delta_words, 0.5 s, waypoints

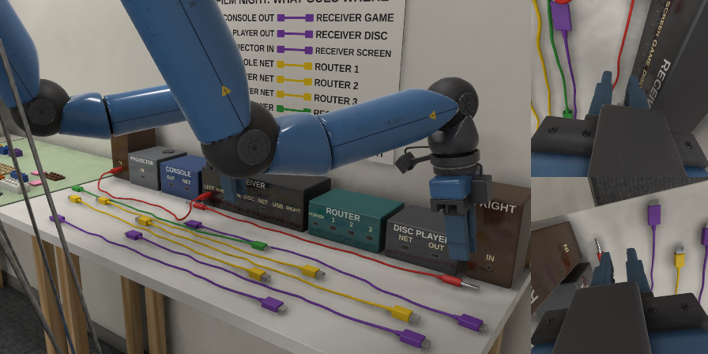R 303 335 734, 17 98 -6, -62 6 -78, 21. L -63 354 1059, 10 97 22, 59 -24 77, 22. Base. Camera 426, 0 29 96, 100 0 0

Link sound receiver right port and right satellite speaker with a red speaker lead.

R right 4 down 28 away 48 tipaway 6 ccw 1 tipleft 4 L right 0 B500500500
